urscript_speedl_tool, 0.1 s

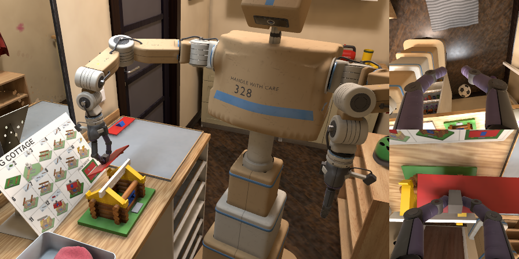R -314 665 987, 12 99 -4, 31 0 95, 15, tips 0 -15 145, 0 17 146. L 363 575 645, 0 100 0, -44 0 -90, 24, tips 0 20 146, 0 -20 147. Base. Camera 841, 1 48 88, 100 -3 0

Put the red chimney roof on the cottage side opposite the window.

speedl(in_tool([-0.069, -0.224, 0.014, -0.01, -0.29, 0.00]), a=5) # right
rq_move(255) # right
set_thumb([0.000, 0.000, 0.000]) # right
set_index([0.000, 0.000, 0.000]) # right
speedl(in_tool([0.004, 0.001, 0.000, 0.00, 0.00, 0.00]), a=5) # left
rq_move(206) # left
set_thumb([0.000, 0.000, 0.000]) # left
set_index([0.000, 0.000, 0.000]) # left
set_base([0.000, 0.000, 0.00])
